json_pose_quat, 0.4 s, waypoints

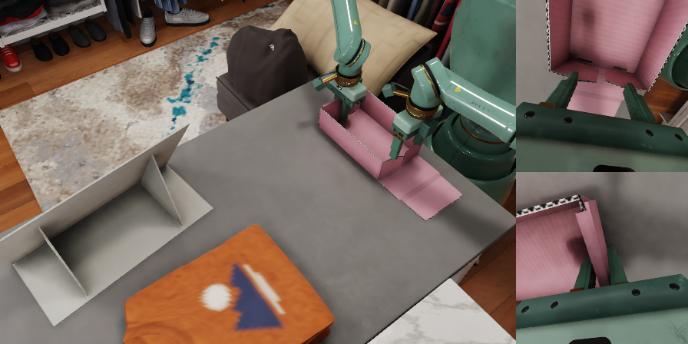R 491 -189 17, 0 0 -100, 0 -100 0, 19. L 491 38 83, 1 0 -100, -100 0 -1, 72. Base. Camera 1216 447 925, -36 -51 -78, -82 57 0
{"right": {"position": [0.491, -0.189, 0.017], "rotation": [0.000, 1.000, 0.000, 0.000], "gripper": 0.019}, "left": {"position": [0.491, 0.038, 0.083], "rotation": [0.004, -0.706, 0.708, -0.004], "gripper": 0.072}, "base": [0.000, 0.000, 0.000]}

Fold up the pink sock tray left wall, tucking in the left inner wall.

{"right": {"position": [0.490, -0.194, 0.016], "rotation": [0.000, 1.000, 0.000, -0.001], "gripper": 0.007}, "left": {"position": [0.491, 0.039, 0.079], "rotation": [0.003, -0.706, 0.708, -0.003]}}
